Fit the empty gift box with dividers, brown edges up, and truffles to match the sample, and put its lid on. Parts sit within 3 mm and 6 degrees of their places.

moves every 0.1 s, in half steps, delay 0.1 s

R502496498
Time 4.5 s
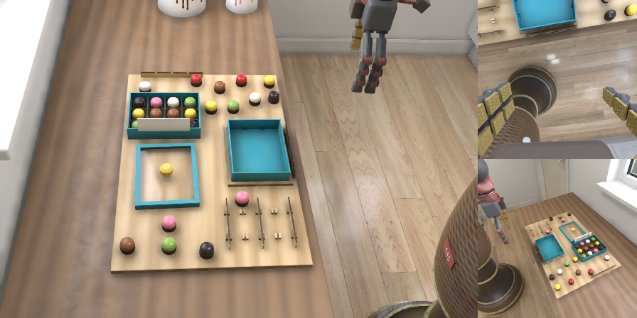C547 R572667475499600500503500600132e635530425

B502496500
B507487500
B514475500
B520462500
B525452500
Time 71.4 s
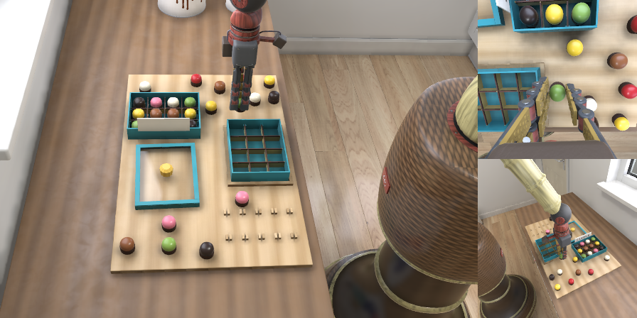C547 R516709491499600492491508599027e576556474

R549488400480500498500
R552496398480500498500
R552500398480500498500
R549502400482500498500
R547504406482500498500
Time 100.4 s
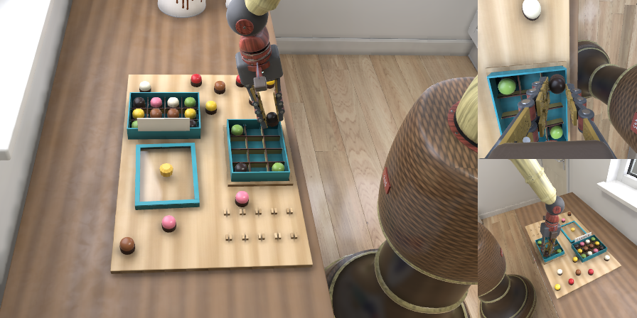C547 R532713483527596502596473508026e566557468

R500526498
R502516498500500500505
R502504500
hold
hold
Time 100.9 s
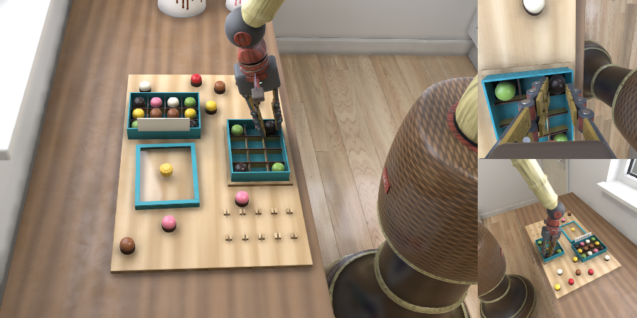C547 R532717483527596503596473508031e564560468

hold
hold
R500486498
R496474500
R490452499
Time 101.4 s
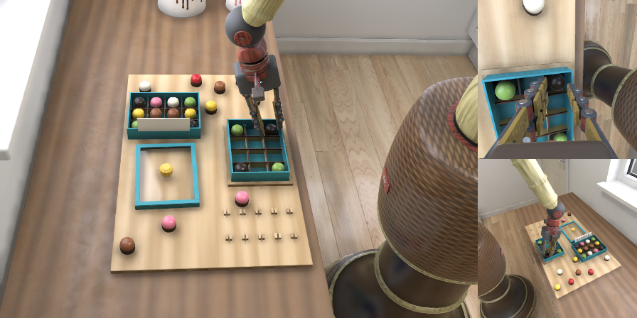C547 R531715483527596503596473508032e565558468

R486440503500500502506
R488444521500500504500
R496460542499500506500
R506484569499500510500
R512502589499500514500
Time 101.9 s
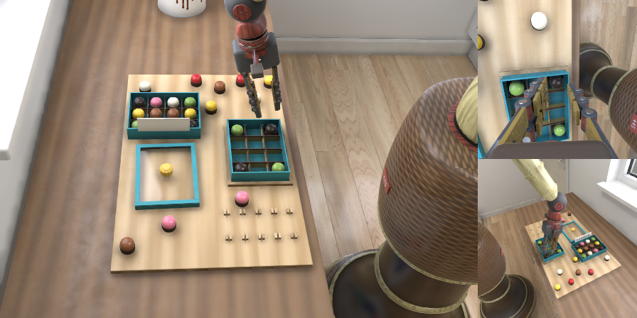C547 R529705490523597502597477509038e571552471

R517514600499500516500
R517516602498500518500
R517516602500500518500
R517516600500500518500
R515522594501500516500
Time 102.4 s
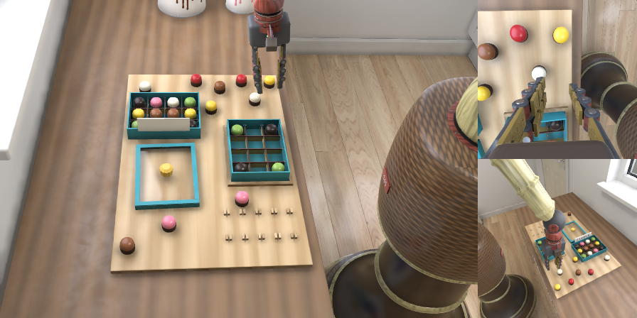C547 R532709517508600500599492509038e578553487

R514526584501500514500
R512524563501500510500
R508516541501500508500
R504506516
hold
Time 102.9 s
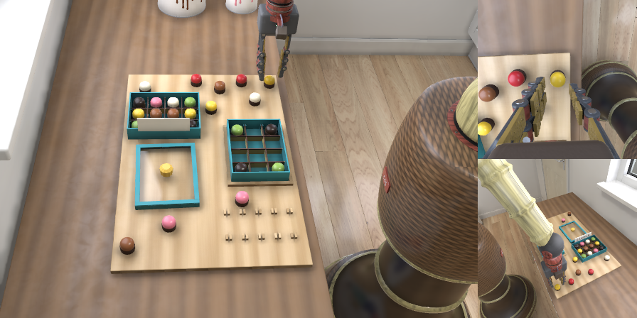C547 R534715532500600499600500509038e580558497

R502496498
R502498498502500500500
hold
hold
hold
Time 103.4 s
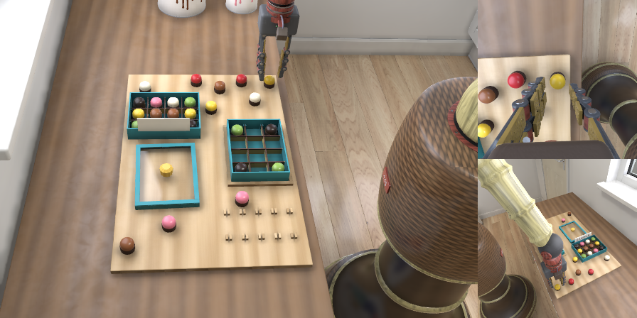C547 R534715532500600500600500509038e580558497

hold
R502494496
hold
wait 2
R500502498
R502508498
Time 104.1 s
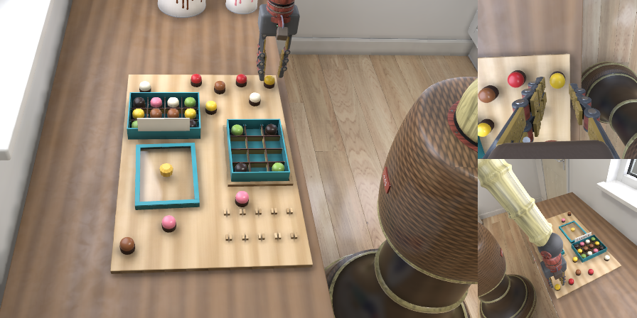C547 R534715532500600500600500509038e580558497

R502518496
R502522498
R502518498
R502512500
hold
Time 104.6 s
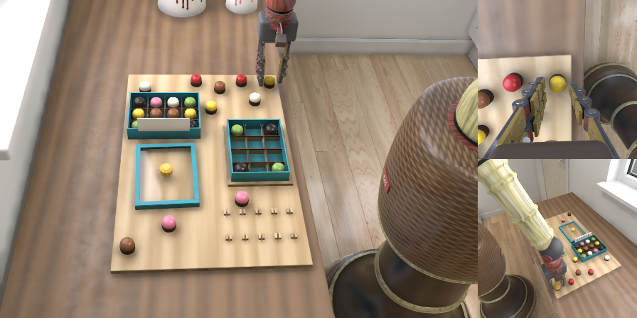C547 R534721532500600500600500509038e578561498

hold
hold
R502496496500500500487
hold
hold
hold
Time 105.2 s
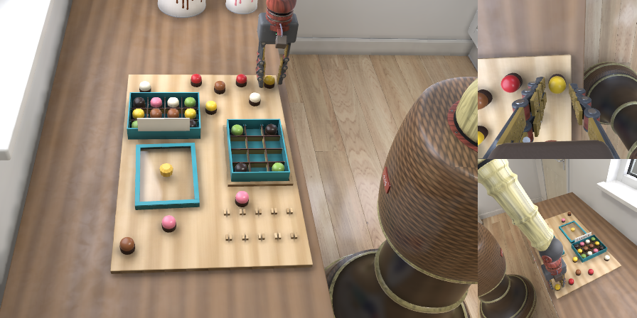C547 R534721531500600500600500509030e578561498

hold
hold
hold
hold
R501488494
R497476484
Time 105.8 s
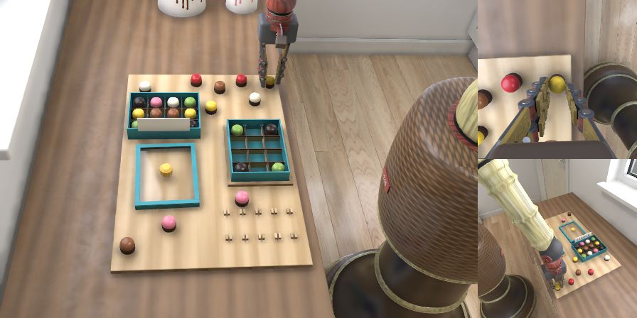C547 R534721531500600500600500509026e578561498

R492458461
R486448436
R480448412
R477458397
R474470389
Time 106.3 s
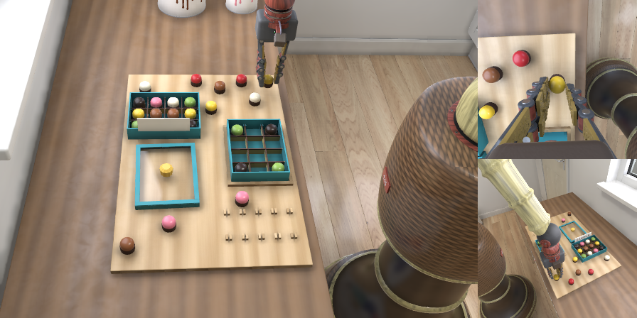C547 R531710517499600500600500509026e580552485

R474476389
R474480387
R476484391
R480498410
R484510434
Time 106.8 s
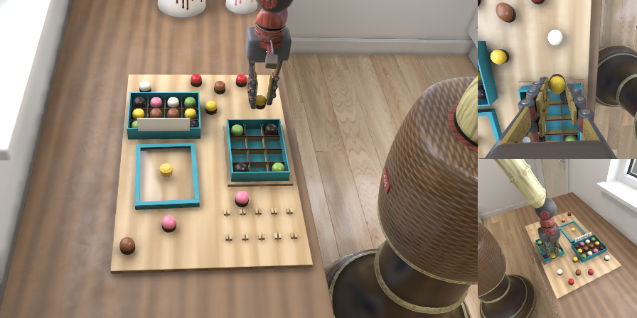C547 R525706489500600501600500509027e578548469

R491520463
R497520486
R502514498
hold
hold
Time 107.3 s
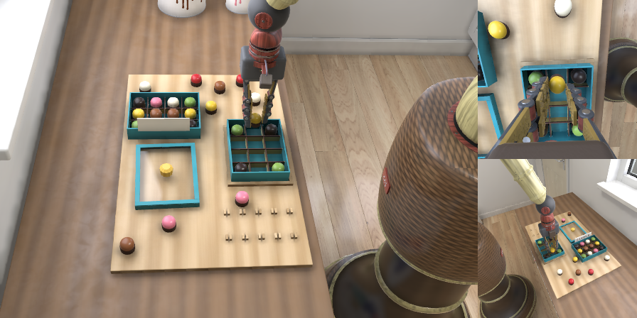C547 R523710482500600500600500509027e575550467

hold
hold
hold
R502498502
hold
hold
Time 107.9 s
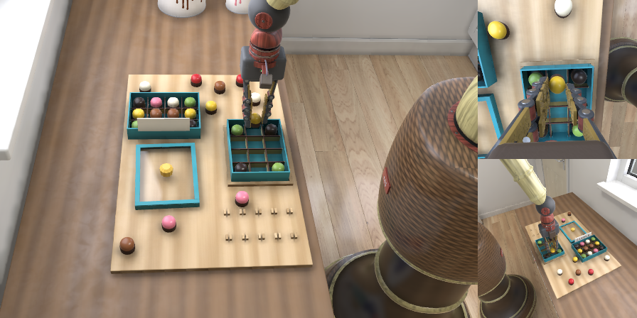C547 R523710482500600500600500509027e574550468

hold
R502506498
R502518498
R502530500
R502532500
R502526500502500502500
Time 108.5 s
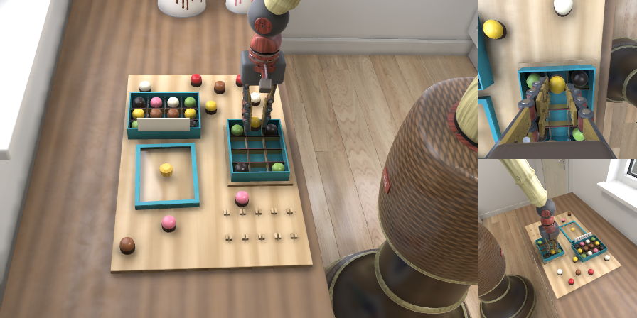C547 R523715482500600500600500509026e571554469

R502516500502500502505
hold
hold
hold
hold
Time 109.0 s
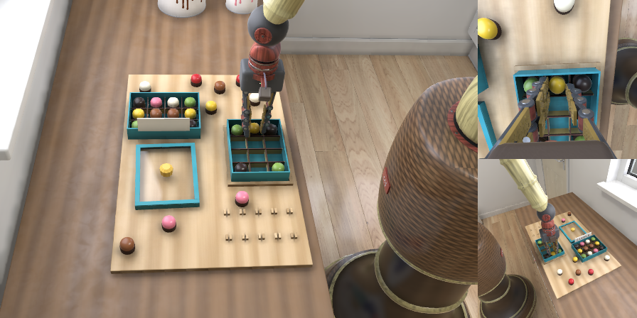C547 R523719482499600500600501509027e570556469

hold
hold
hold
R502486498
R502470500500500500506
R498450502
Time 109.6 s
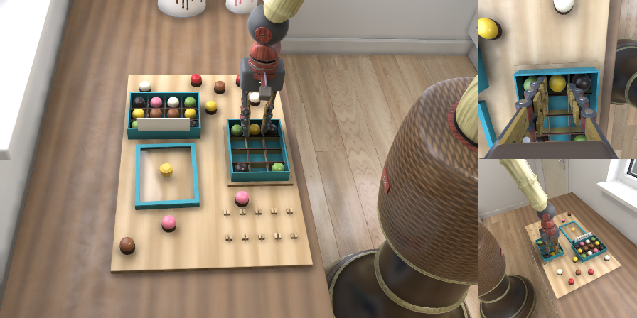C547 R523716482499600500600501509032e571554468

R493438505500504500500
R472444516500512500500
R449460527500520498500
R424482541498530498500
R407496550500536500500
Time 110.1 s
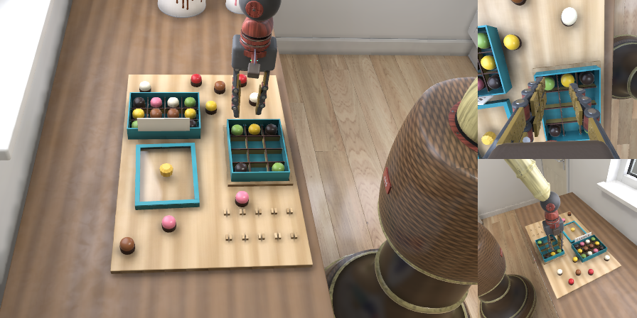C547 R513705487500600500600500495038e573551469

R400504555500540500500
R400502555500540500500
R401502553500540502500
R403502553502540502500
R401502553502540502500
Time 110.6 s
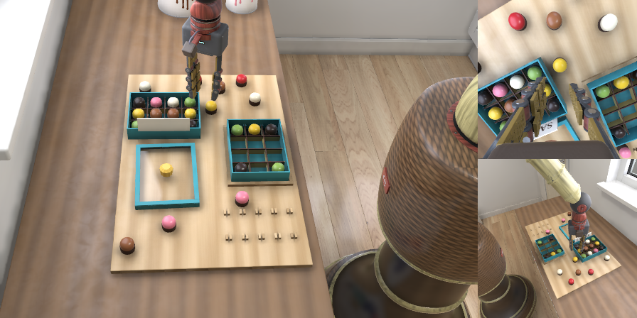C547 R487707501501600499592499461038e560565476

R401502553502538502500
R401506553502538502500
R403510553502538502500
R409518548502536502500
R418526543502534502500
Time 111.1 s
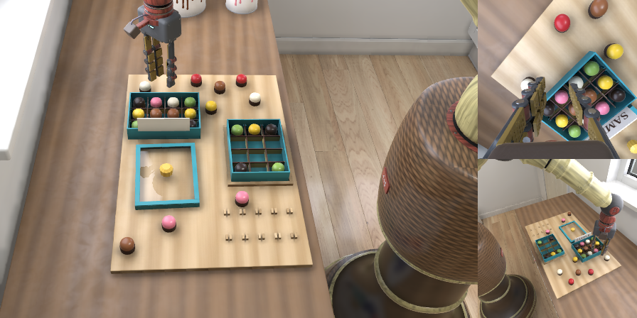C547 R462710514501600499574499433038e547586483

R439526530502526502500
R462520519502516502500
R483508508
hold
hold
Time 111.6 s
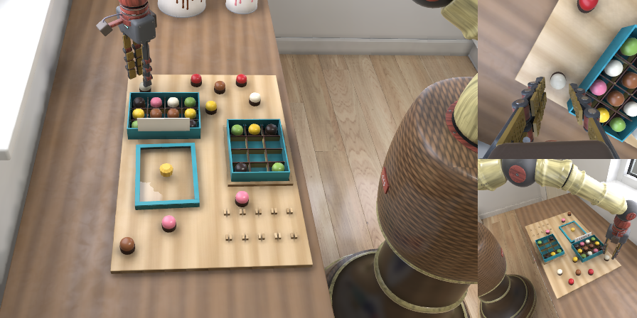C547 R452714519500600500564500424038e542600485

hold
hold
hold
R502496496
hold
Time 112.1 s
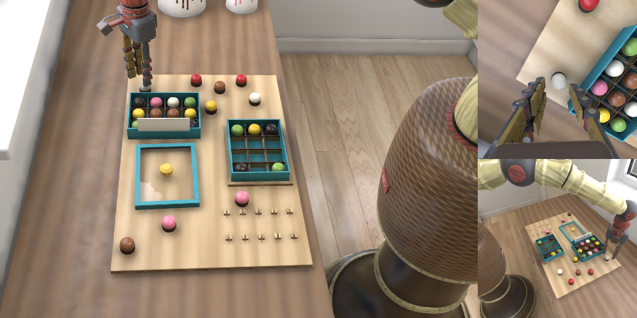C547 R452715519500600500565500424038e542600485

hold
hold
R504500496500500502500
R507508495
R507516495
R502520496
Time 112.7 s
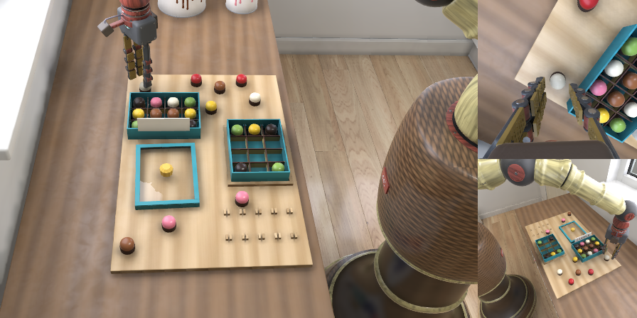C547 R452717518499600500565500424038e542600485

R502520496
R502514496
hold
R502498498
R504496498500502502487
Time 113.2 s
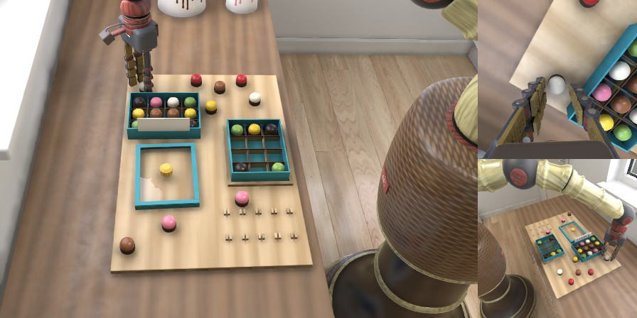C547 R452720518499600500565500424038e541602485

hold
R502496498502500500500
hold
hold
hold
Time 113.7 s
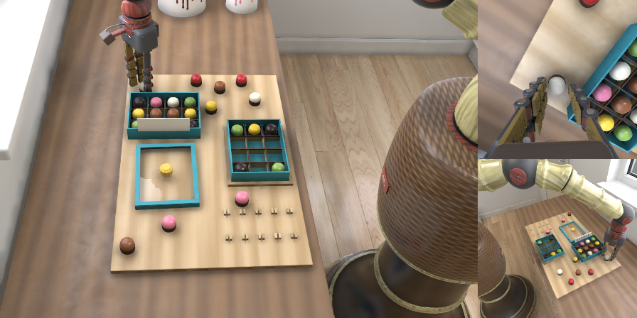C547 R452720518499600500564501423029e541602485

hold
hold
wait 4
R504494498
hold
hold
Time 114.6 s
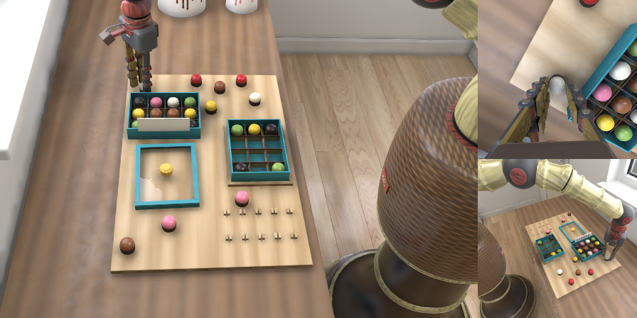C547 R452720518499600500564501423027e541602485

hold
R504486496
R507472495
R519452486500504500500
R539440473500508500500
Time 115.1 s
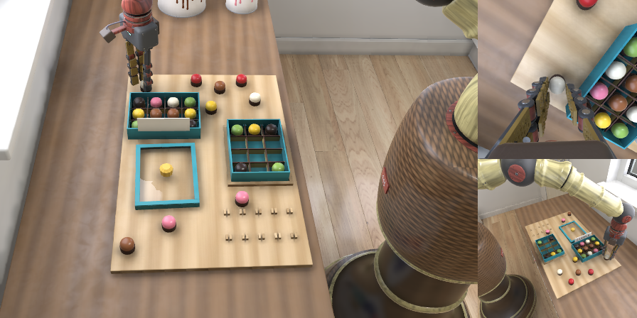C547 R455715516499600500563501422027e543597485

R560436459500510500500
R575442447500512500500
R584456439498514500500
R588472436498516498500
R592486434498518498500
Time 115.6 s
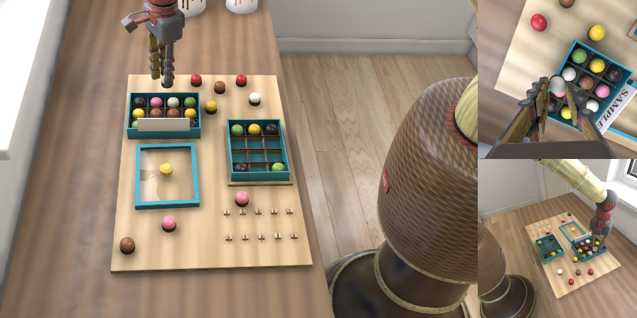C547 R475704503498600500553501415027e554572478

R595494432500518498500
R597498433500518498500
R597496433498518498500
R597496433498518498500
R597496433498518498500
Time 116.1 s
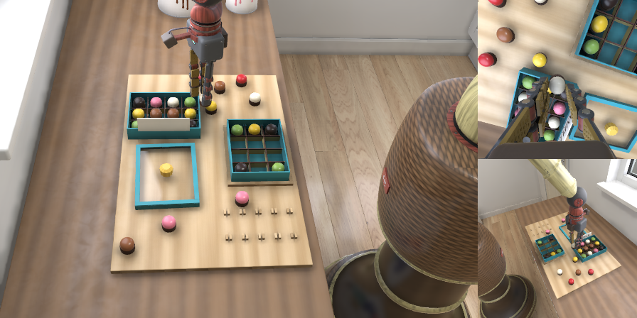C547 R496704488498600500540501408027e566557469

R597498433500516498500
R594498434498516498500
R594500434498518498500
R592504436498518498500
R590514440500516498500
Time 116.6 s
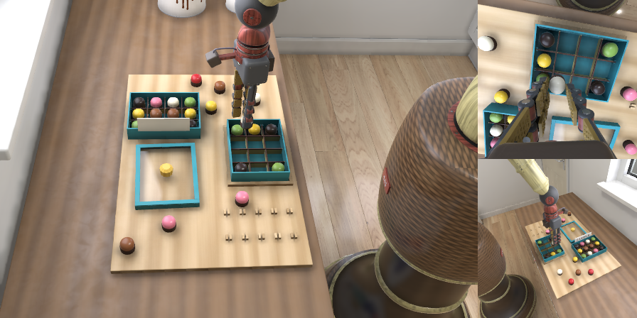C547 R523705471499600500524500403027e578547461

R581524447500514498500
R560524459498510500500
R538520475498506500500
R517510490498504500500
R508502497
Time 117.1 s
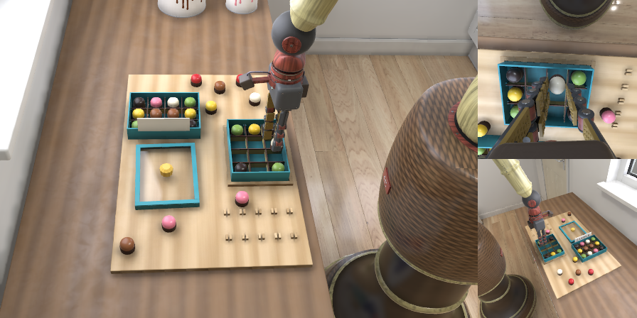C547 R534710463499600500517500402027e580547457

hold
hold
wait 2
R500498504
hold
hold
